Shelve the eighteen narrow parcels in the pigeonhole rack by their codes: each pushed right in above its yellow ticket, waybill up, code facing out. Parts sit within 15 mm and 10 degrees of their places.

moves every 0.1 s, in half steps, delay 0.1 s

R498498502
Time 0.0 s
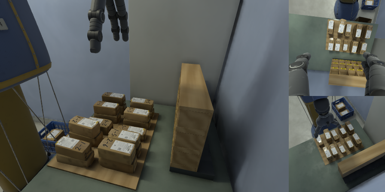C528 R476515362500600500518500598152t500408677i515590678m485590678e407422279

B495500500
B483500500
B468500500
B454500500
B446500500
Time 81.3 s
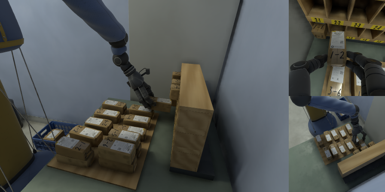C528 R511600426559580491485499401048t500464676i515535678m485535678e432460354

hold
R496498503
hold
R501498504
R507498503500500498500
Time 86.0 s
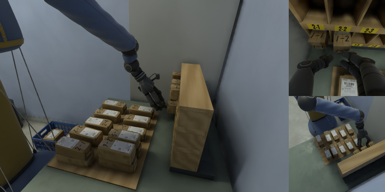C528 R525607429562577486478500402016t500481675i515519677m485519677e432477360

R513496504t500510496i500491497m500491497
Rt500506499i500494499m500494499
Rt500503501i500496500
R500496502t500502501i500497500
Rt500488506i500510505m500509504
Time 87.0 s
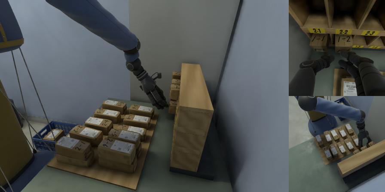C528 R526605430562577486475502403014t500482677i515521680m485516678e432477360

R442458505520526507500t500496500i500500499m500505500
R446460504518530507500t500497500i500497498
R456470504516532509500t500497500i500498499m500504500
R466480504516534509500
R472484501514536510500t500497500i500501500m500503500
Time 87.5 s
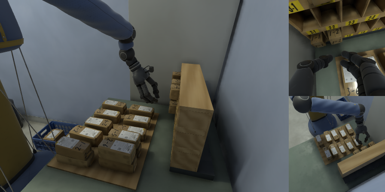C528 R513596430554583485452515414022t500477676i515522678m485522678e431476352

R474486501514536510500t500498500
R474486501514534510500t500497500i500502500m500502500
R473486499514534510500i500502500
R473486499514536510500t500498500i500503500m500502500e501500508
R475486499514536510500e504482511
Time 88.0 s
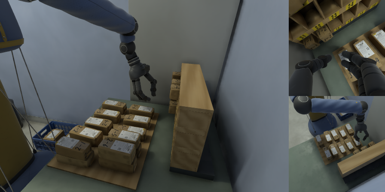C528 R506593430542589482427521435028t500474676i515524678m485524678e431479352

R476484500514534510500t500498500i500503500m500503500e506470511
R476484500514534510500m500502500e505466507
R473486499514534512500t500497500i500502500m500503500e502468502
R475482499514534512500t500498500e502466502
R475484499514534510500t500498500i500502500m500502500e502468500
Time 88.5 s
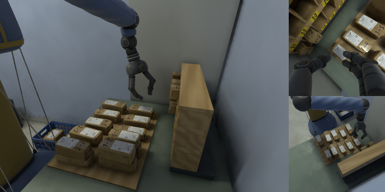C528 R500590429528595484409521464034t500471677i515528678m485528678e431472353

R473488499514534510500e499472494
R473482499516534509500t500498500i500503500m500502500e499478486
R473482499516534509500e496486480
R471490497514534512500t500497500i500503500m500503500
R477480498514534510500e495500472
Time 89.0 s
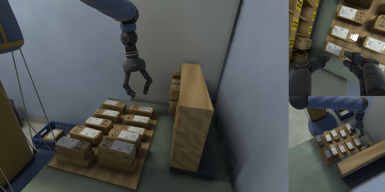C528 R493587429517598490401517496040t500468677i515531678m485530678e431465350

R473492499514534512500t500498500i500502500m500502500e496506478
R475490499512534510500e497488484
R480490502508534511500t500498500i500502500m500502500
R481506506500534512500e507484529
R487504507497534515500t500498500m500502500e511474547
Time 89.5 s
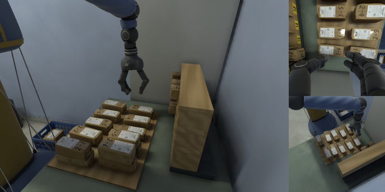C528 R487586428506600496404507528045t500465677i515533679m485533678e430463345

R489506508495534515500
R491508506495536515500t500498500i500502500m500502500e510484553
R491510504494536513500e509478557
R491506504492534514500t500498500m500502500e508490555
R487512505493534516500t500499500e507516548
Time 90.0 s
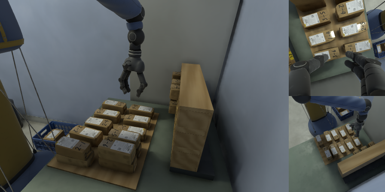C528 R484588429491599492418497557050t500463677i515535679m485535678e432456357

R489508506495534515500t500499500i500502500e505510548
R489514506494534513500t500499500m500501500e505506548
R489510506492534514500t500498500m500502500e505510546
R487514507492536514500e504522542
R489512506494536513500t500498500i500502500e503528536
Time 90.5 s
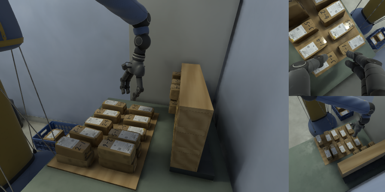C528 R481592431476597492440492580054t500461677i515537679m485537678e434457367

R490504502494534513500e502522532
R487512505495534515500t500498500m500502500e501522538
R487516507493534516500t500499500e501522540
R491512504492534514500t500498500i500502500m500502500e500524535
R491506504494534513500e500526524
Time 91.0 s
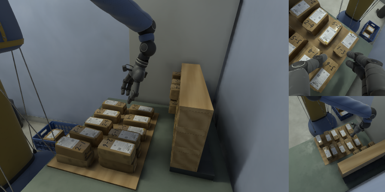C528 R479595432462592497469491595057t500459677i515539679m485539678e434462374

R489508504494536513500t500498500m500502500e500530522
R487514505495536515500e500536524
R488512502493536516500t500498500i500502500m500502500e500530524
R486512503492534514500t500499500e499526518
R489508504494534513500t500498500i500502500m500502500e498526511
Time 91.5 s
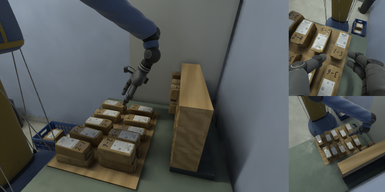C528 R476598432450587506502495600062t500457677i515541678m485541678e434468377

R488508502496532513500t500499500e499528506
R486514503496528511500e501530504
R492504501498520509500e499514504
R492502501499512504500
hold
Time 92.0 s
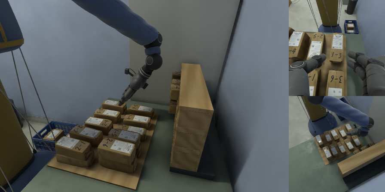C528 R474601433445582515526499597064t500456676i515542678m485543678e434471376

hold
hold
hold
R497510505m500499500
R495522505498500500500t500501500i500499500
R491536506t500504499i500497499m500497499
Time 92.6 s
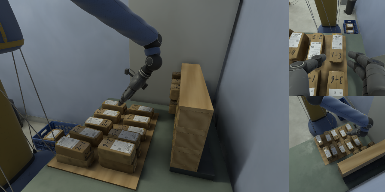C528 R474601433445582516527499596064t500456676i515542678m485543678e434472375

R491540506t500501500i500499500m500499500
R489538504
R487530505
R489520504
R491512504
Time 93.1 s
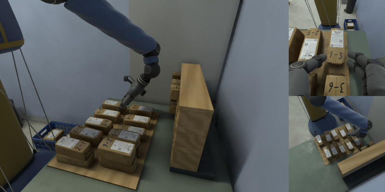C528 R472611434444582515527500596061t500457676i515541678m485541678e433480378

R494506501
R496502501
hold
Rt500504500i500495500m500496500
Rt500511500i500489500m500489500
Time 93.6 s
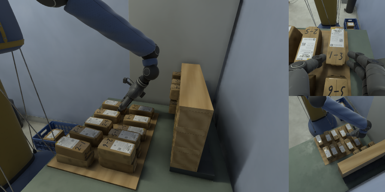C528 R471613434445582515527500596061t500457676i515541678m485541678e433481378

Rt500505499i500496499m500496499
Rt500511498i500492498m500491498
Rt500516496i500488497m500488497
Rt500517496i500487497m500487497
Rt500518495i500486497m500486497
Ri500486497
Rm500486497
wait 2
R496488503
R496478503500498498500
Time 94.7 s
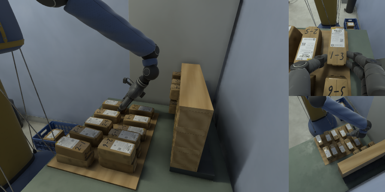C528 R471613434445582515527500596048t500464676i515535678m485535678e433481377

R496464503501498494500
R496450503500496492500
R498440502500496492500
R496440503500494492500
R500450500504488489500e501454482
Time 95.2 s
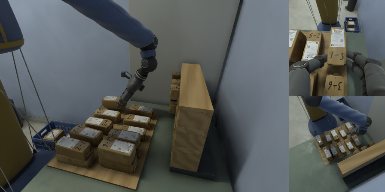C528 R471604435449585514524499597048t500464676i515535678m485535678e433473369

R500460498506480489500e500456492
R501470496508474488500e500460498
R501482494508470488500
R504480491510468486500
R505482493512466486500
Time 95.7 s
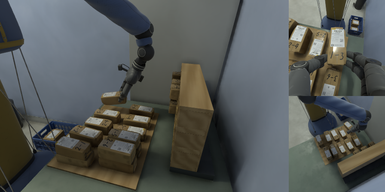C528 R472595433456589510505492599048t500464676i515535678m485535678e433461364

R502484491510466486500
R502484491510466486500
R504484491510466486500
R504486491509466484500
R505484493509466484500
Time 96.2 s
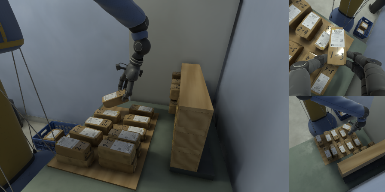C528 R473592430466594506473484595048t500464676i515535678m485535678e433451360

R502482491510466486500
R502482489508466486500
R504484489506464487500e497490484
R502486489504464487500
R502486489502464487500
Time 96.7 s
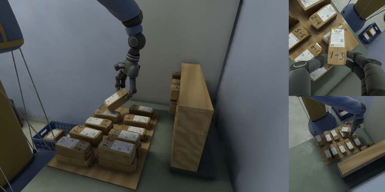C528 R475589427477597504443483580048t500464676i515535678m485535678e431444356

R502484489502464487500e496478499
R502482489502464487500e495494485
R502484489502464487500e495494483
R502484489502464487500e496484491
R502484489502464487500e496484489
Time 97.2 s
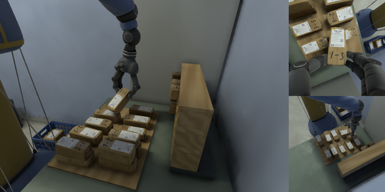C528 R476586424487599501418489557048t500464676i515535678m485535678e430439352

R502484489502464487500e495502474
R502488489500464488500e495504474
R504488489500464488500e496490489
R506494491496464491500
R507498493494464491500
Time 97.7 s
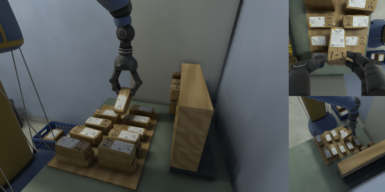C528 R478583420498600499404499527048t500464676i515535678m485535678e428435346

R509502496492464491500e502496512
R511504494492464489500e502516500
R509506494492464489500e502516500
R509506494492464489500e503508506
R511502494490464490500e504514499
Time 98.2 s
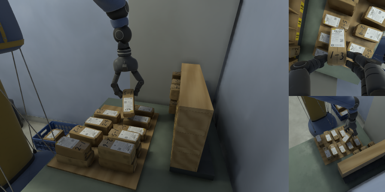C528 R481585418508600495400508494048t500464676i515535678m485535678e428434348

R509506496490464492500e504526491
R509508494490464492500e502536479
R511506494492464489500e500532480
R509508494492464489500e499540472
R509504494492464489500e498530478
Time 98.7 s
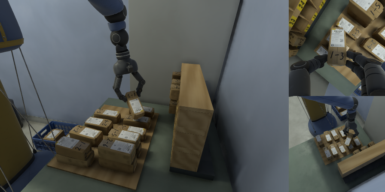C528 R484586416517598492408513464048t500464676i515535678m485535678e428439344

R509504494490464490500e500516488
R511506494490464490500e497516484
R513506493490464490500e498526476
R513510493490464490500e498526480
R521510494488466488500e500508498
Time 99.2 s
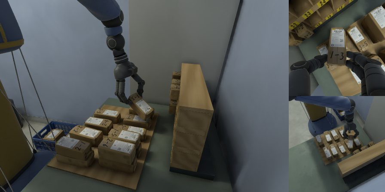C528 R488589413529595492428516432048t500464676i515535678m485535678e427445339

R524518496486466488500e504512511
R530518498484466489500e505532503
R535520500484468489500e504538499
R534526496483468487500e504542501
R534522496481468487500e501546496
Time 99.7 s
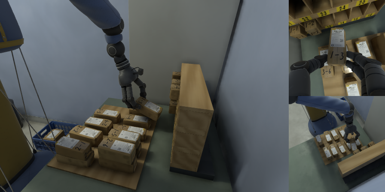C528 R496594412540591491454512412048t500464676i515535678m485535678e428449340

R532520496481470487500e499544494
R532516498484472489500e500540492
R522514500488478490500e498538490
R514506499493486493500e498528488
R502506502497492496500
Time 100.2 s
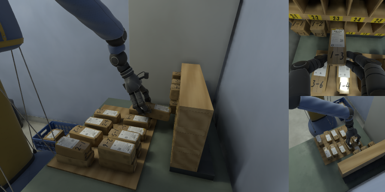C528 R505599410551585490479501402048t500464676i515535678m485535678e428458339

hold
R498498502500500498500
hold
R500496502
R506496501499502496500
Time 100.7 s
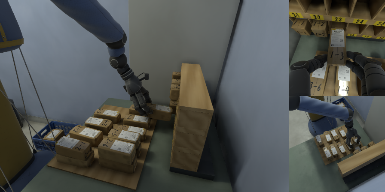C528 R506600410553584490482500402048t500464676i515535678m485535678e428460338

R516496501499504492500
R530498498499504492500
R542500496499502492500
R548502495500502492500
R546502495500500492500
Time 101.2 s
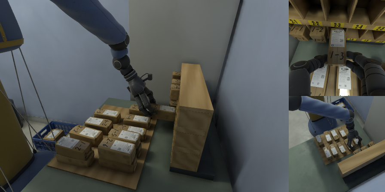C528 R512600409556582488480500402048t500464676i515535678m485535678e429462340

R546504493499500494500
R546502493499500494500e501534504
R538504495e495546493
R529504494499500496500e497538493
R524498496e498520502
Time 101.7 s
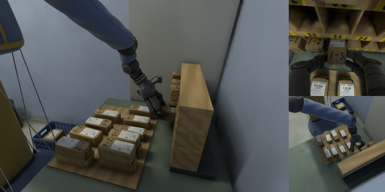C528 R524603407559579488479501402048t500464676i515535678m485535678e429468340

R513504502
hold
R500500502
hold
hold
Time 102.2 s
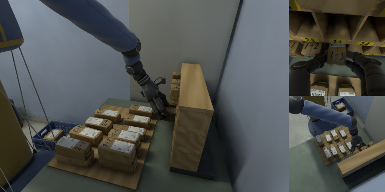C528 R528603407561579488479501402048t500464676i515535678m485535678e429470341

hold
hold
R498498502t500509498i500493499m500493499
Rt500499500i500499500m500499500
Rt500498500i500501500m500501500
Rt500498500i500503500m500503500
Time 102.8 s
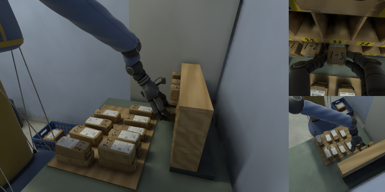C528 R528603407561579488479501402050t500463676i515535678m485536678e429470341

Rt500499500
hold
R493498503t500499500
R481496506
R467496508
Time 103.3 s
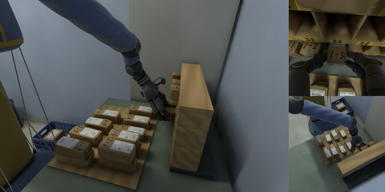C528 R528603407561579488479501402055t500461676i515538678m485538678e429470340

R453496511i500501500
R452498513t500499500
R459498512
R474500511t500504500i500495500m500495500
R490504512
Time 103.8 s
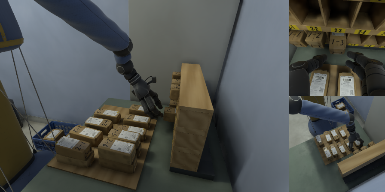C528 R518603409561578488479501402056t500460676i515539678m485538678e428469338

R500510520498502498500t500511500i500488500m500488500
R505514526497502494500t500511500i500488500m500489500
R507514525497502494500t500511500i500488500m500489500
R511506514t500502500i500498500m500499500
R514500510t500507498i500494498m500494499
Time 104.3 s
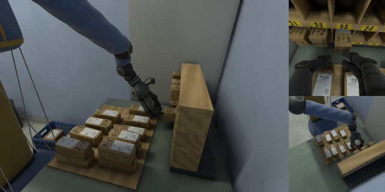C528 R519606413563577486478500402028t500474676i515524678m485524678e429473343

R518498507t500501500i500499500m500499500
R515498505t500507499i500494499m500495499
R511498504t500511497i500491498m500492498
R511498502t500515494i500487496m500488496
Rt500513495i500488497m500489497
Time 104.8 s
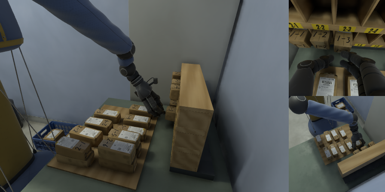C528 R521607415562577486478500402012t500483674i515518676m485518676e430474346

R508496500t500492504i500504503m500504503
Ri500510505m500508504
Ri500513505
R500494498i500514505m500504501
R491490498t500498500i500513505m500502500
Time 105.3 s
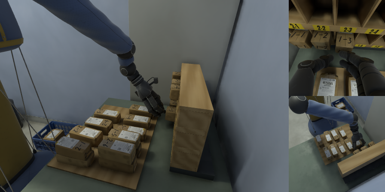C528 R522606415563577486478500402015t500479676i515515676m485519678e430474346

R474480501t500497500i500512503m500503500
R452468503
R431464503t500495500i500504499m500505500
R423472500i500498498
R420486495500502500500t500493500i500501498m500508500
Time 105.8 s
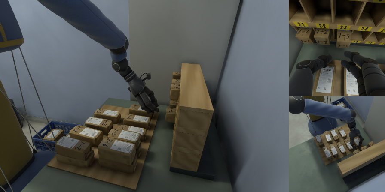C528 R511600415563576486478500402030t500474677i515530680m485524678e429470342

R419500491t500493500i500503499m500507500
R416508487t500493500i500505500m500507500
R416510485t500492500i500508500m500509500e492506479
R416508485i500506500
R420508486t500491500i500509500m500510500
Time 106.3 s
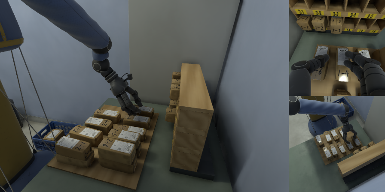C528 R490601411563576486478501403048t500464677i515535678m485535678e427470334

R433510488t500494500i500505500m500505500
R452506493t500493500i500507500m500506500
R473502497m500504500
R488498500
hold
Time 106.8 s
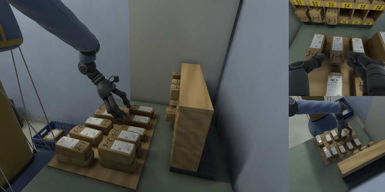C528 R477603409563576486478500403066t500455677i515544678m485543678e425472331

hold
R498498502
R498502502501500504500t500501500i500499500m500499500
R500510500502500510500
R502520500503500514500t500502500i500498500m500498500
R502528500503500516500t500506499i500495499m500495499
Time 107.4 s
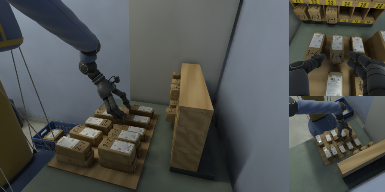C528 R477604409561578486477500403066t500455677i515544678m485544678e425472330

R500528502503500514500t500501500i500499500m500499500
R500526500
R498522502
R496516503m500501500
R498508500t500497500i500503500m500503500
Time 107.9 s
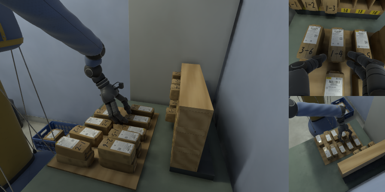C528 R478612408553584487477500403063t500457677i515542678m485542678e425475329

Rt500497500
R498498498t500492500i500508500m500508500
R498498498
R498498498t500493500i500507500m500507500
R498498498t500495500i500505500m500506500
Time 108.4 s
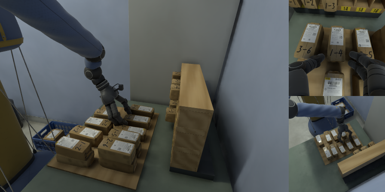C528 R478613408553584487477500403075t500450677i515548678m485548678e424476329

Rt500503500i500497500m500497500
R499498504t500510499i500492499m500491499
R500498508t500516499i500488499m500487499
R500498508t500519497i500486498m500485498
R499498506t500500501i500498500m500498500
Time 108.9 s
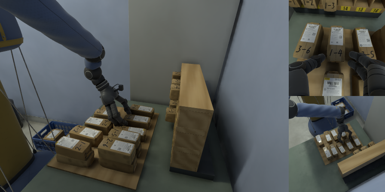C528 R478613408553584487477500403065t500456676i515544678m485544678e424476329

R499498504t500495501
Rt500492501i500503501m500504501
Rt500497500m500502501
hold
R500498502
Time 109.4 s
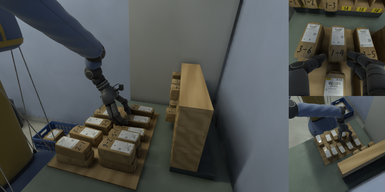C528 R478614408553584487477500403064t500456676i515542678m485542678e424477330

R502500500
R506504499500498498500t500501500i500499500m500499500
R508506499499496496500
R510504498
R508502499499498496500
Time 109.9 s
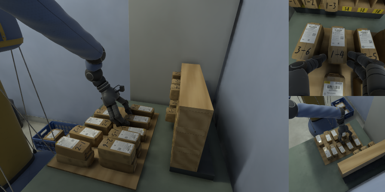C528 R479615408555583488479500402063t500457676i515542678m485542678e424477329

R504502501
hold
hold
Rt500504500i500496500m500495500
Rt500505500i500495500
Rt500505500i500495500m500495500
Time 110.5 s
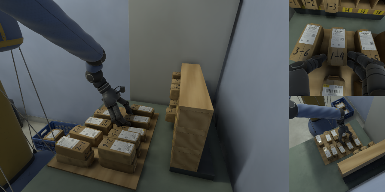C528 R480615407556582488480500402061t500457676i515541678m485541678e424478329

Rt500505500i500495500m500494500
Ri500497499m500497499
Rt500512497i500491498m500491498
Rt500520494i500486496m500485496
Rt500522494i500484497m500483496
Rt500522494i500483496m500482496
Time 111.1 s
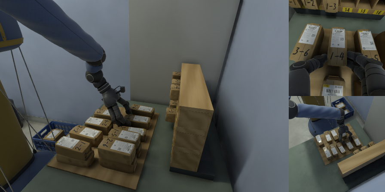C528 R480616407556582488480500402051t500463676i515537678m485537678e424478329

R498496502
R498488502
R500478502
R500462500
R502450500
R506444497
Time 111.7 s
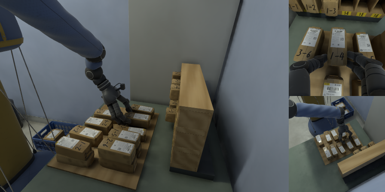C528 R481610407556582488480500402051t500463676i515537678m485536678e424475328

R510446490
R523456471500498502500
R536468453500496502500
R550484444500494502500
R558496450500494502500
